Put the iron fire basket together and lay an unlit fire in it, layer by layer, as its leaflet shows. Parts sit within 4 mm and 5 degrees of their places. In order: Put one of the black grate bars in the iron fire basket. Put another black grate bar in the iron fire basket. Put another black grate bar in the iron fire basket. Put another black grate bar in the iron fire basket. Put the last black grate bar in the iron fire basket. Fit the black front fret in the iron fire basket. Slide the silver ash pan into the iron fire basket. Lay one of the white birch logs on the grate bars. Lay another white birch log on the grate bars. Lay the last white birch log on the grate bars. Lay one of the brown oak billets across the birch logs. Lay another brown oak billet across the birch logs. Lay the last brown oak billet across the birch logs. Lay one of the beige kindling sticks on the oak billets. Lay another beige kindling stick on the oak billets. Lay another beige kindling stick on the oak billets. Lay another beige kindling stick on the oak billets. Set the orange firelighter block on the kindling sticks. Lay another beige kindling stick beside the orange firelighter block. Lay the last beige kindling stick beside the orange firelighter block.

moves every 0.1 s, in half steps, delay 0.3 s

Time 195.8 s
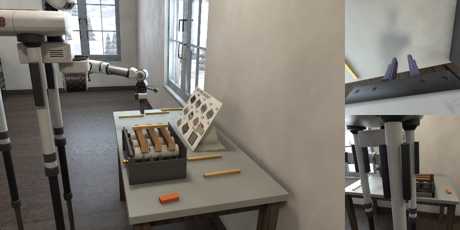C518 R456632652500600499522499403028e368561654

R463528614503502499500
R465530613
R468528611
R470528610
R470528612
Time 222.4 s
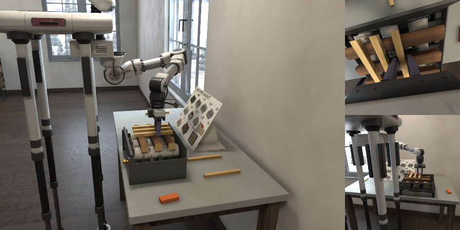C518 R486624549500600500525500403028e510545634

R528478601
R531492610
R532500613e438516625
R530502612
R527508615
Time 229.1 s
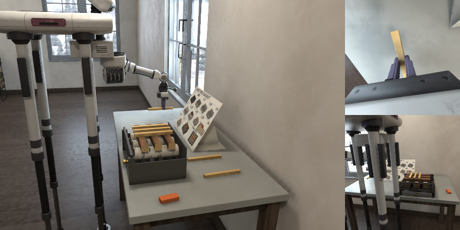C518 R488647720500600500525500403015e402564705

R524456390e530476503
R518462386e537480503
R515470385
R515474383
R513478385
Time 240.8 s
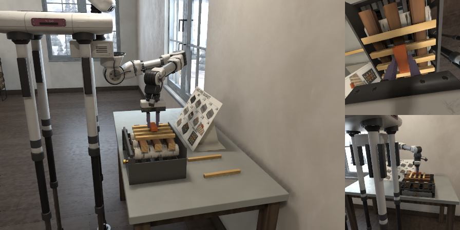C518 R480618553501600500403501475029e510548638

hold
hold
hold
R500500500
hold
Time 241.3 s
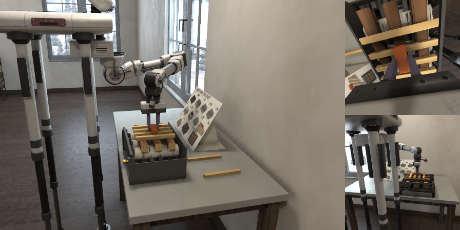C518 R480619554501600500403500475031e510549638

hold
R503472497500502500500
R513448493500508500500
R546446481500526500500
R579464468500546500500
R606486462500558500500
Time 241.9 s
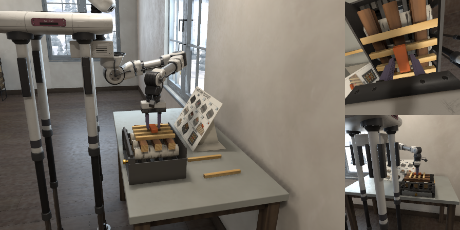C518 R481616553500600500403500476042e510549638

R615500460500564500486
R615514460500566500500
R611526459500566500500
R605542459500562500500
R598556459501558498500
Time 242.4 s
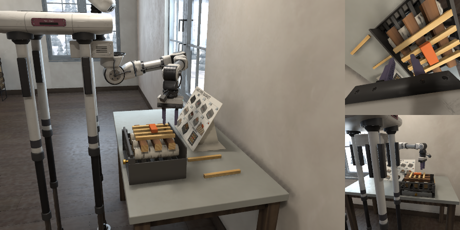C518 R503610545500600500402500519042e510549636

R590570465499554497500
R587578470499552497500
R585582470499550497500
R585584468499550497500
R585584470501548498500
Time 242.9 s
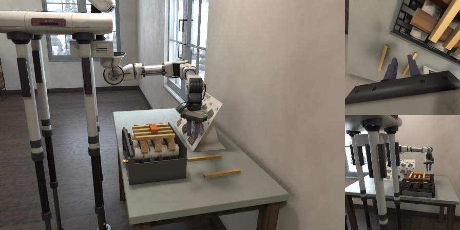C518 R528623536499600500424499565028e513559626

R586586472501548498500
R579586474498544499500
R565584478498538499500
R543572484499524497500
R522554490499512497500
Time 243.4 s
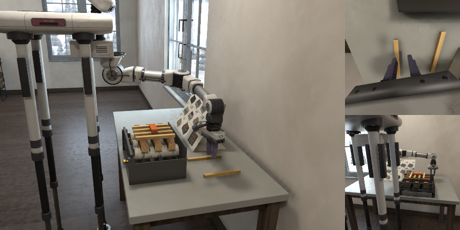C518 R550644529499600501457499590028e514570612

R510530495499504497500
hold
hold
hold
hold
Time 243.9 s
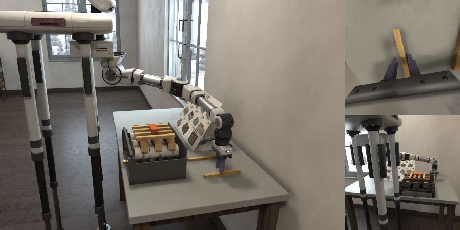C518 R558657527500600500471500596028e512579602

R497514501
R497530501
R496536501
R496526499
R496514499
hold
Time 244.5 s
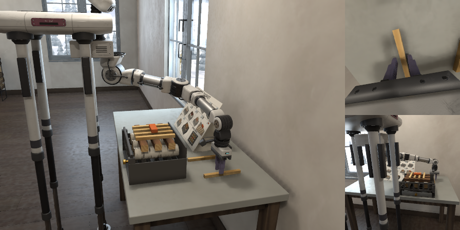C518 R557660527500600500471500596028e511581602

hold
R500500500500500500479
hold
hold
hold
hold
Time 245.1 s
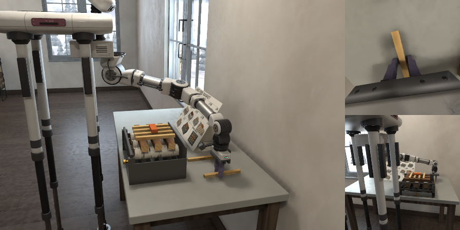C518 R557664527500600500471500596028e511582602

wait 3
R497474501500498500500
R492446504500494500500
R481418509500484500500
R467406513500474500500
R455396516500466500500
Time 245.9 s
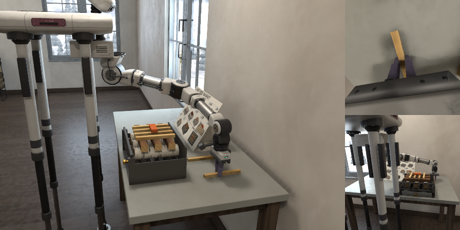C518 R556662527500600500471500596015e511582602

R448394519502464501500e506450548
R440400523501460503500e505452552
R437406529499456502500
R429416533501450503500
R421416532501446503500
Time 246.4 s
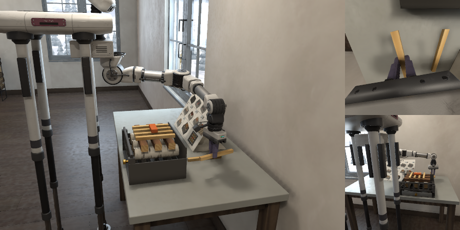C518 R548639530501600500451501587015e514569613

R412434534501440503500
R412450535500438500500
R410466539499436502500
R407476543499434502500
R405482542501434503500
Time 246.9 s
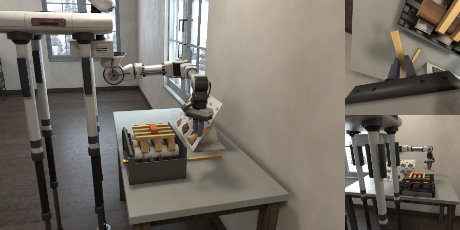C518 R530618537501600500418501558015e513557626

R408484539501434503500e490482532
R412492535501436503500
R421502532500442500500
R442518524500460500500
R469528513499478502500
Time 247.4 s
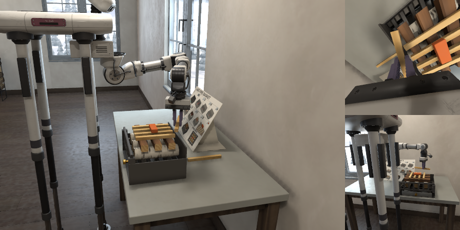C518 R507611547501600500400501506015e510550637

R488524505
hold
hold
hold
hold
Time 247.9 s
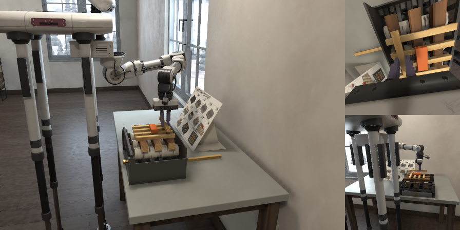C518 R494615552500600500403500475015e509550641

R502508501
R502516501
R502520501
R500516500
R500512500
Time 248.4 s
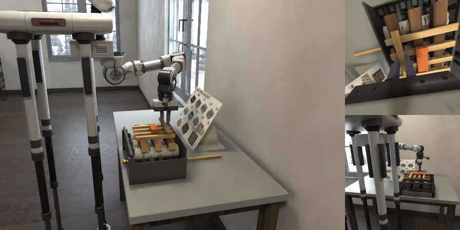C518 R494616552500600500403500475015e509550641

R500510500500500500514
R503506499500500500513
hold
hold
hold
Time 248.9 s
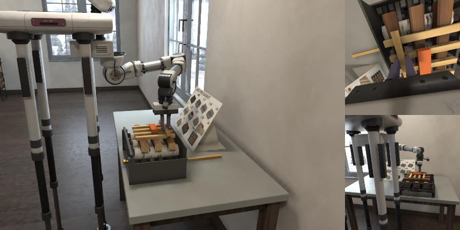C518 R495620552500600500403500475015e510552641

hold
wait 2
R501472503500498500500
R507446504500492500500
R530442511500474500500
R557462518500454500500
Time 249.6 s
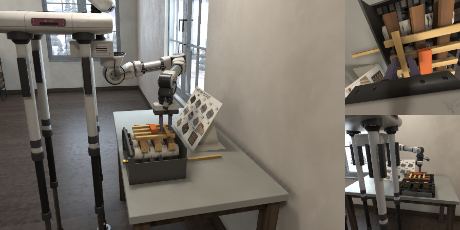C518 R495620552500600500403500475028e510552641

R576492519500440500500
R582518519500436500500
R581548517500434500500
R581570515500434500500e505534506
R580580518501434498500e506544506
